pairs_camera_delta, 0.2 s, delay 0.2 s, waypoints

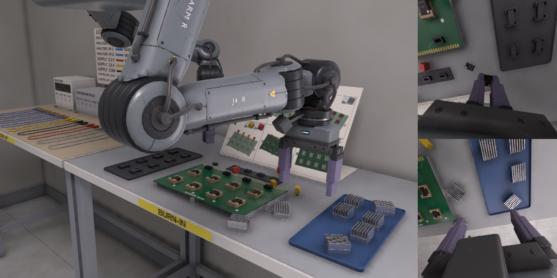R 200 86 753, -1 96 26, 74 19 -65, 94. L -2 -1 1239, -1 96 27, -43 -25 87, 16. Base. Camera 403, 1 -96 -26

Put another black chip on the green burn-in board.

R: position x=+0 y=+0 z=+0 | L: position x=+17 y=+12 z=-42 rotation rx=-0.5 ry=-3.4 rz=-0.9 grip=-4
